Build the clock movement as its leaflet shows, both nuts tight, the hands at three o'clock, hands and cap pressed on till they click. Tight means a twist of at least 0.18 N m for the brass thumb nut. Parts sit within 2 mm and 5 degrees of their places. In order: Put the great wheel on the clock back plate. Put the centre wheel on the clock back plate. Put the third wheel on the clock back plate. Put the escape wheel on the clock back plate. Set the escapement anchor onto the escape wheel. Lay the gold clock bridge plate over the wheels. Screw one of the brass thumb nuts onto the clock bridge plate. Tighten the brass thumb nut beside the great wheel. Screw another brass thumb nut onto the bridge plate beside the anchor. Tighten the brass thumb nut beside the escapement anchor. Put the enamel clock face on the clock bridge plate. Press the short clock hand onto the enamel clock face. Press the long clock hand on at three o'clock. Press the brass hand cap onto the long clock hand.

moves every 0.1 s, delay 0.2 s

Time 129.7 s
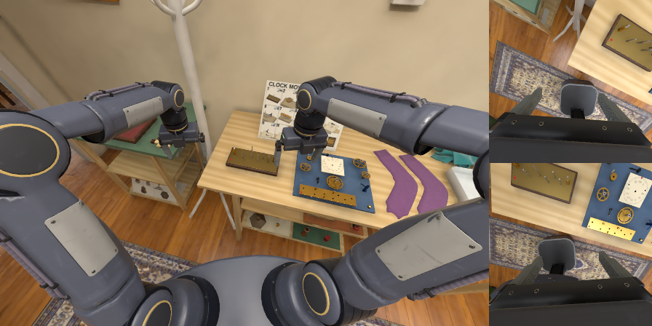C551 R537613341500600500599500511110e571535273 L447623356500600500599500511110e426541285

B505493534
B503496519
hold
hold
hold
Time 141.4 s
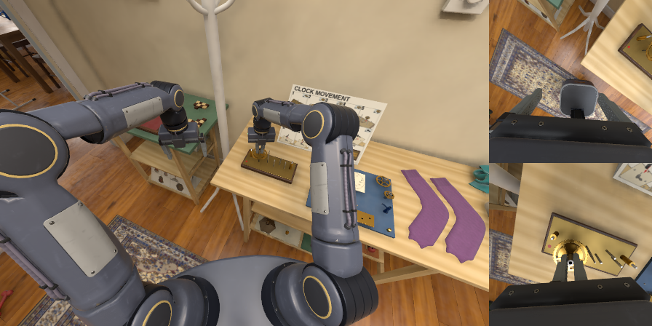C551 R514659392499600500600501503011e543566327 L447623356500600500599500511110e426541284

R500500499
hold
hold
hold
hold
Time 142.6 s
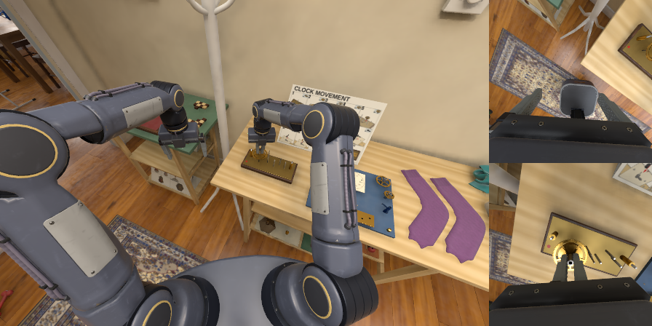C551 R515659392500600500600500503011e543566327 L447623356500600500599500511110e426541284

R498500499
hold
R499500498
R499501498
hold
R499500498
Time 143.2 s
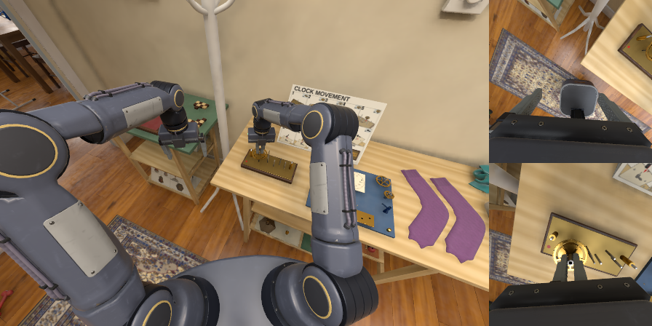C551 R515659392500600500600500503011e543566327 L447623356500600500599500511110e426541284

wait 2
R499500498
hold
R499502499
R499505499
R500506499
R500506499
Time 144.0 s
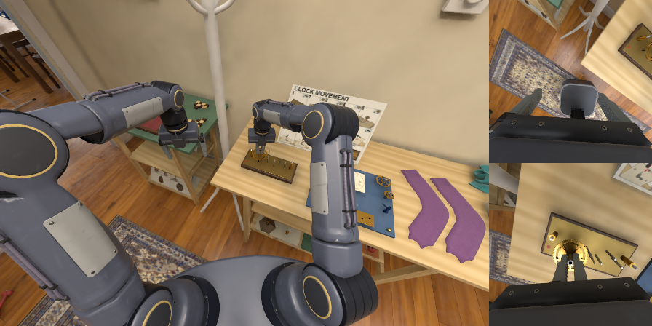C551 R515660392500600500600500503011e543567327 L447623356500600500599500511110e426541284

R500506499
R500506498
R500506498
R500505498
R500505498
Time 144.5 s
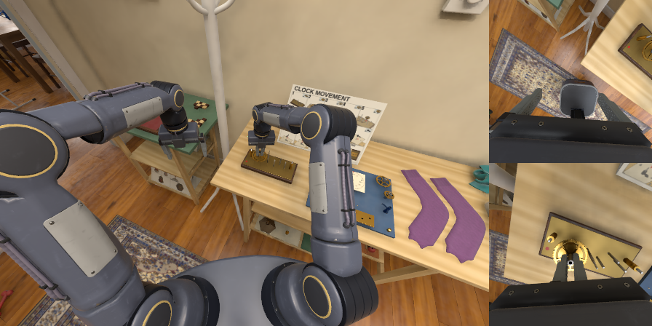C551 R515663392499600500600501503011e543568328 L447623356500600500599500511110e426541284

R499506498
R499506498
R500506498
R500506498
R499507498
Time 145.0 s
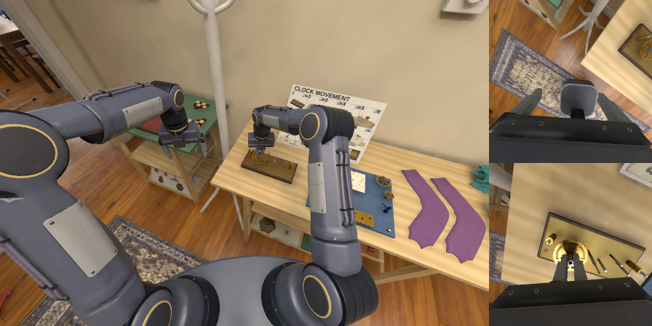C551 R515666392500600500600500503011e543569329 L447623356500600500599500511110e426541284

R499507498
R500507498
R500507498
R499506498
R499505498
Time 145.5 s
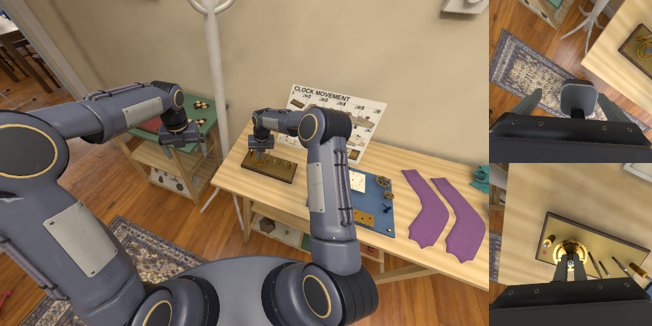C551 R515669392499600500600501503011e542571330 L447623356500600500599500511110e426541284

hold
hold
R499500499
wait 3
R500500499500500500515
R500500499500500500514
hold
hold
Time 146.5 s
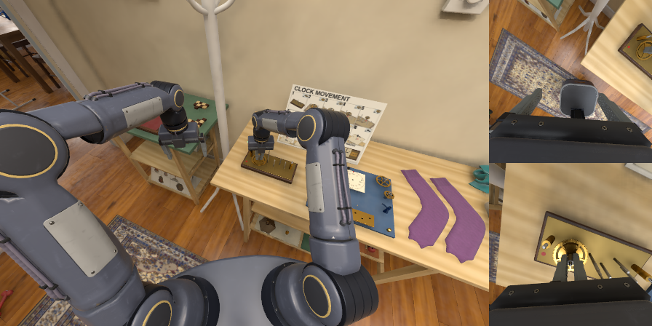C551 R515671392500600500600500503011e542572330 L447623356500600500599500511110e426541284

hold
hold
R499500499
R499494498
R499485497
R499469498
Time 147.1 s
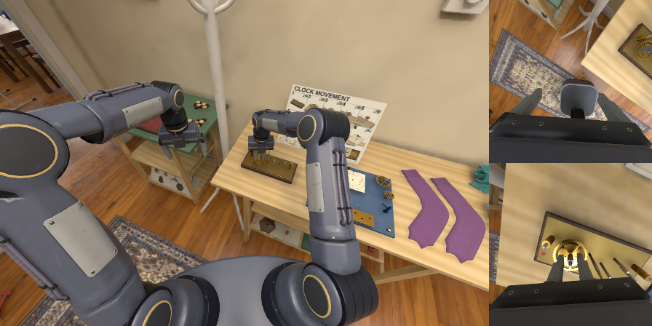C551 R515671392500600500600500503025e542572330 L447623356500600500599500511110e426541284

R499457500
R502457500
R507466498500500500508
R520481494
R535492490
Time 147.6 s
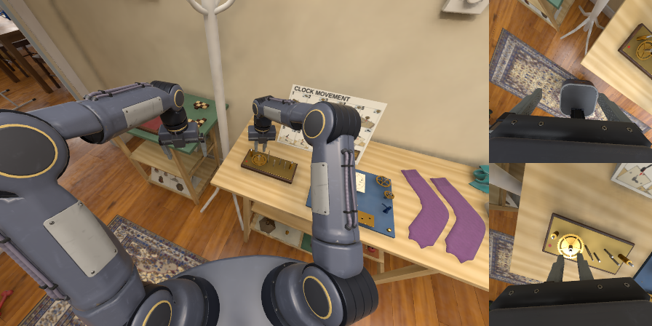C551 R515652392499600500600501503025e544563325 L447623356500600500599500511110e426541284

R547499488
R554500487
R557500487
R558500488
R557501488
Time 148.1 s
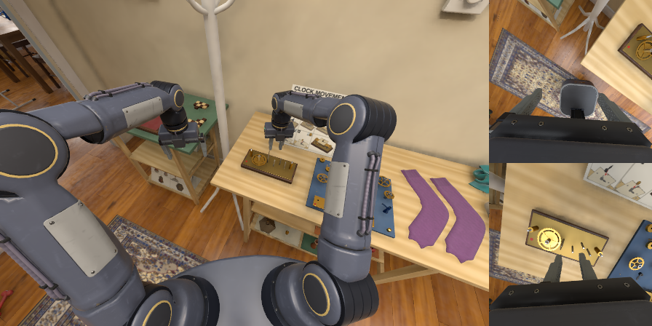C551 R534649388499600500600501503033e555558319 L447623356500600500599500511110e426541284

R555502487
R557501486500499499500
R557501486
R556500487
R558500487
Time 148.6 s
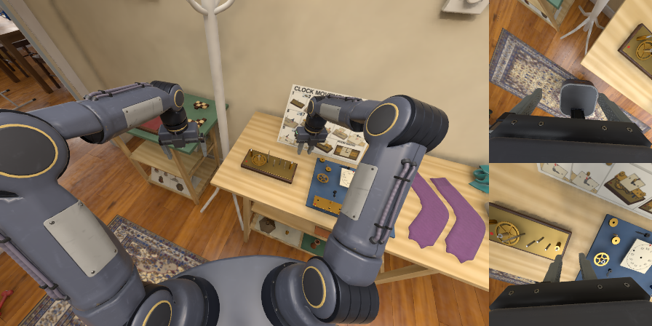C551 R564649382500600500600500504033e569554312 L447623356500600500599500511110e426541284

R557499488
R558500488
R556500488
R556501486
R555500486
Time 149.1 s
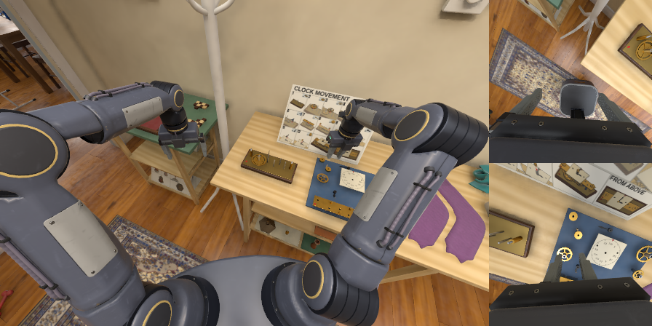C551 R598649375500600500600500504033e582556306 L447623356500600500599500511110e425541284

R554500487
R556503487
R554508486500499500500
R552515487
R550522487
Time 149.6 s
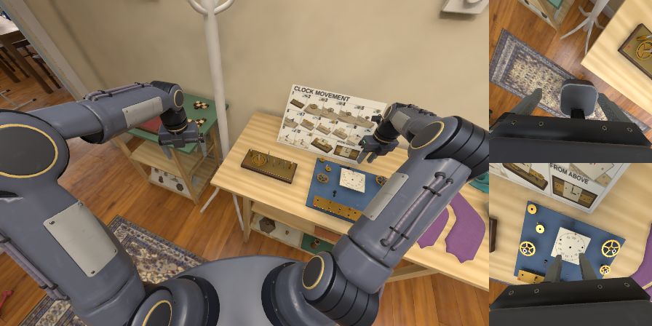C551 R627650369500600500600500504033e592563305 L447623356500600500599500511110e425541284

R544529489
R540532491
R528527495
R515519497
R505509498
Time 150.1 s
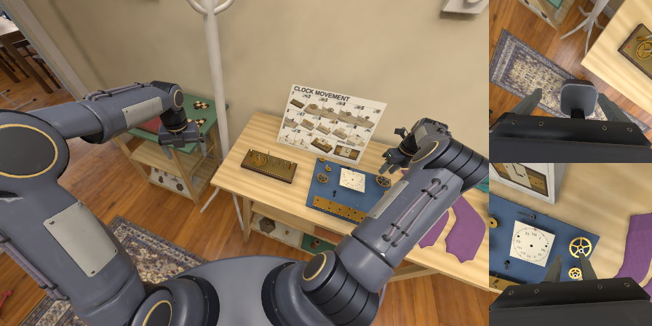C551 R651663364499600500600501505033e603580308 L446623356500600500599500511110e425541284

R501504499
hold
hold
hold
hold
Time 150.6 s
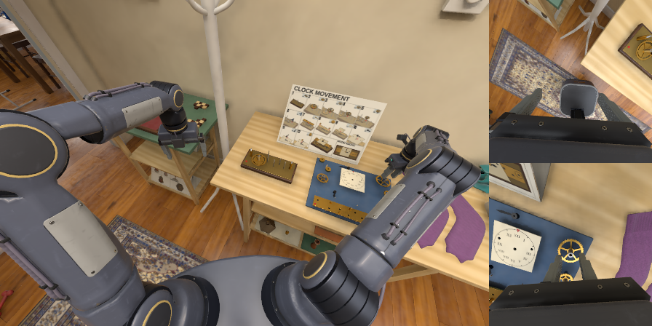C551 R654667364500600500600500505033e604583308 L446623356500600500599500511110e425541284

hold
R498499499
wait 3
R499504499
R499509500
R499514500
R499516499
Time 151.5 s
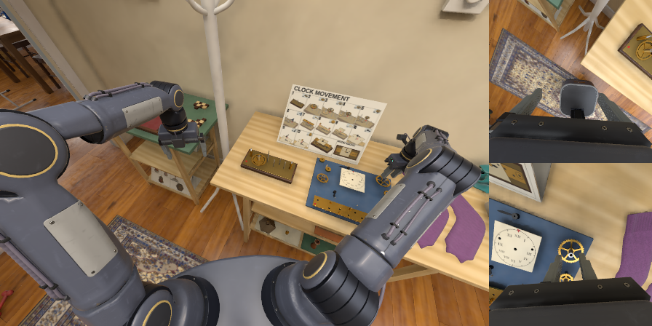C551 R654668364500600500600500505033e604583309 L447623356500600500599500511110e425541284

R499512498
R499507498
hold
hold
R499500499
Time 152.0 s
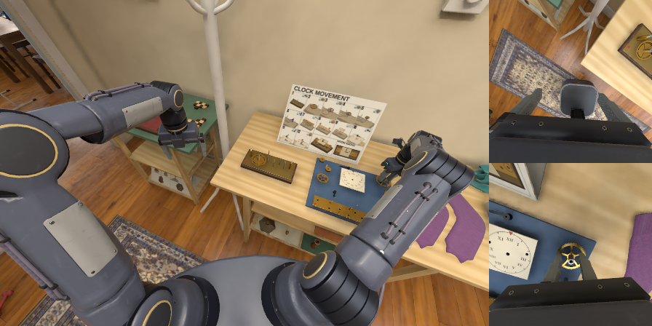C551 R654673364500600500600500505033e605586309 L446623356500600500599500511110e425541284

hold
R499500499500500500468
hold
hold
hold
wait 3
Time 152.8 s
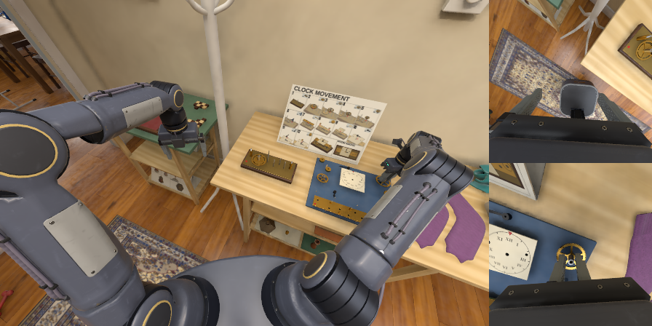C551 R654674364500600500600500505011e605586309 L446623356500600500599500511110e425541284

hold
R498492499
R498482499
R498466500
R496454501
R487448502
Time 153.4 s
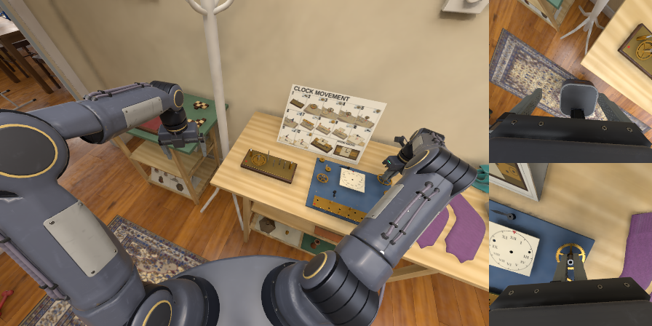C551 R653666364500600500600500505010e604582308 L446623356500600500599500511110e425541284

R476450503
R463459506
R453471509
R447485510
R445495509500500500500e482479496
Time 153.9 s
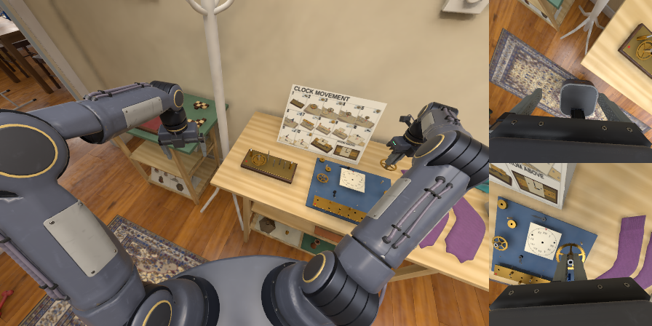C551 R639644367500600500600500505010e595566305 L446623356500600500599500511110e425541284

R443500510
R442500512
R441500512
R439501511
R442501511
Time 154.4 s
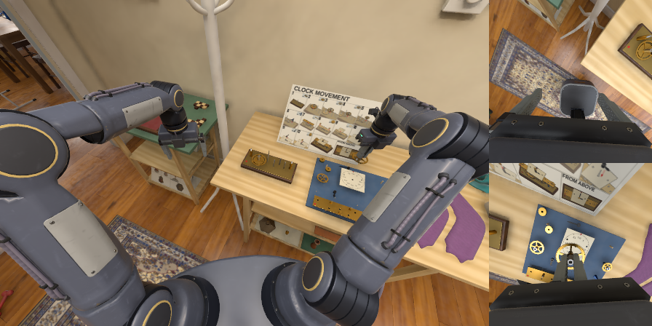C551 R609643374500600500600500505010e585556304 L447623356500600500599500511110e425541284

R442500512
R443499511
R443498510
R442498510
R443500510
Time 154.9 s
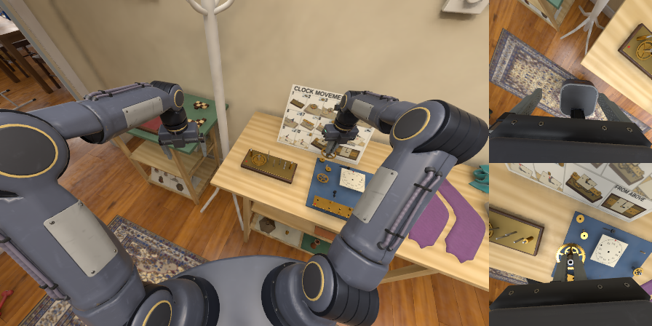C551 R579642380500600500600500505010e574553307 L447623356500600500599500511110e425541284

R442501511
R441499512
R443499512
R442500513
R444501511
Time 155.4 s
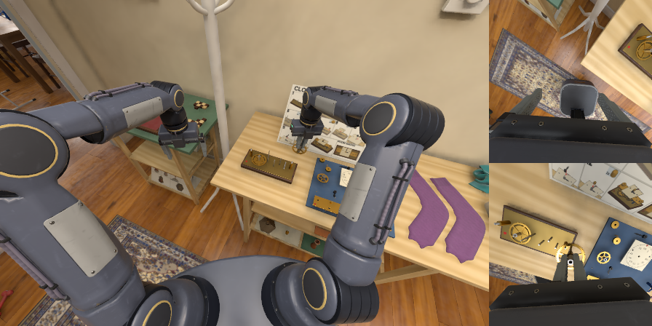C551 R553642385500600500600500505010e565553313 L447623356500600500599500511110e426541284

R447502509
R457505507
R471509504
R486509502
R496508500
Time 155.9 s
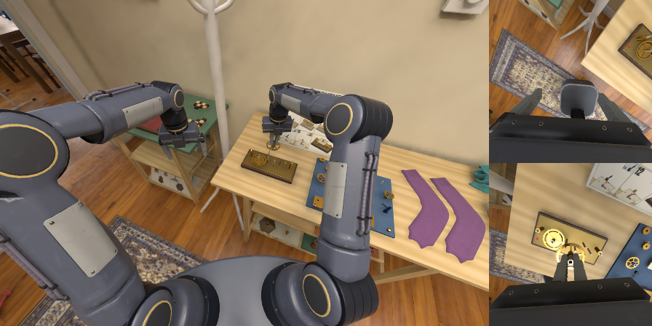C551 R526644391500600500600500505010e550559321 L447623356500600500599500511110e426541284

hold
R500502499
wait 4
R500501499
hold
hold
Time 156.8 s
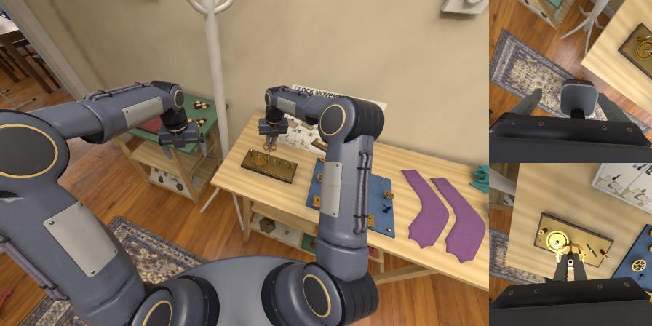C551 R525646392500600500600500505010e549560322 L447623356500600500599500511110e426541284

hold
R500501498500501500500
R500502499
R500503499
R499504499
R499504498
R499504498
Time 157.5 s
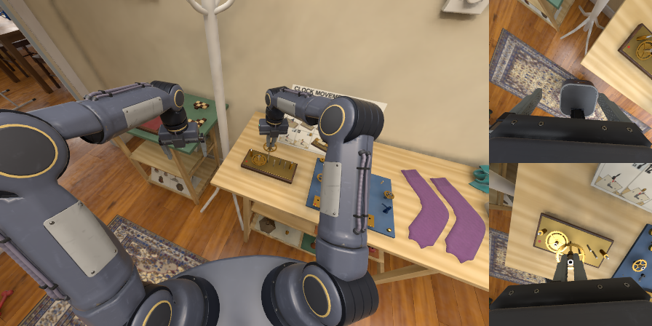C551 R525647392500600500600500504010e549560322 L447623356500600500599500511110e426541284

R500504499
R500505499
R500506499
R499507498
R499506499
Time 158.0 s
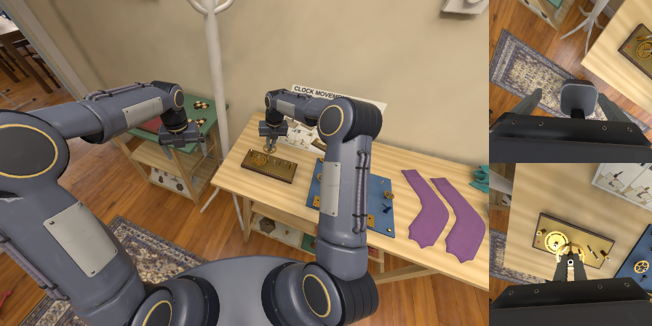C551 R525649392500600500600500504010e549561323 L447623356500600500599500511110e426541284

R500506499
R500506499
R499506499
R499506499
R499505499
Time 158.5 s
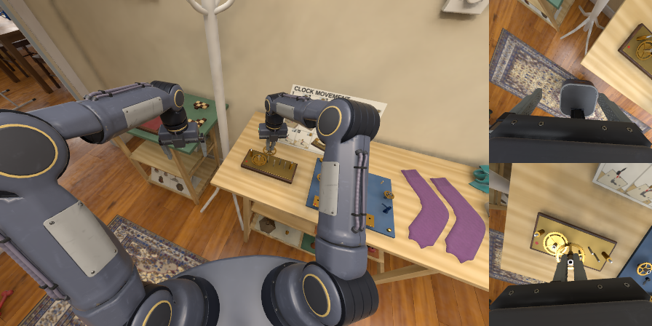C551 R526653391500600500600500504010e549562324 L447623356500600500599500511110e426541284

R499504499
R499503499
R499503499
R499503499
R500502499
